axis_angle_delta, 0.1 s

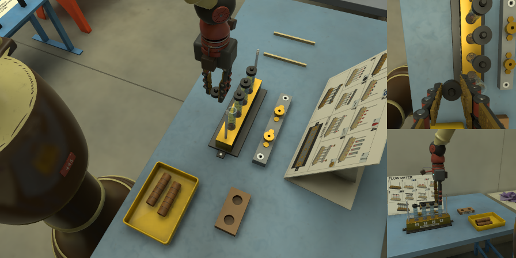R 518 303 1009, 1 1 -100, 99 -17 0, 29. Camera 648 -200 1668, -20 48 -86, 96 28 -7

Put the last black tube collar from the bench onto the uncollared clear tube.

position: 4.1 -1.7 -0.1; rotation: -0.97 -0.21 -0.10 0.2; gripper: 2.3
